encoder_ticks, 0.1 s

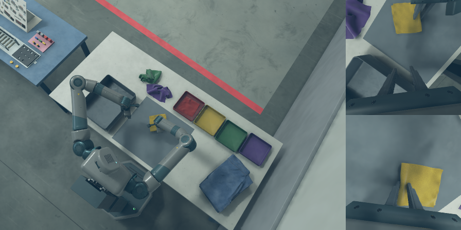R joints 98 14 -124 100 89 -55 -45, 572 -22 814, 5 4 -100, 75 66 7, 25. L joints 117 43 -123 125 98 -68 30, 491 219 962, 0 0 -100, -71 -70 0, 44. Torso joints 699. Base. Camera 41 -405 2976, 31 16 -94, 57 -82 5
3160,2202,642,3189,3060,1424,1531,25,3376,2539,645,3475,3162,1279,2385,44,699,0,0,2048

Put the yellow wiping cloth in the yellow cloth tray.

3157,2203,643,3188,3049,1434,1536,22,3376,2539,645,3474,3163,1279,2384,44,698,0,0,2048
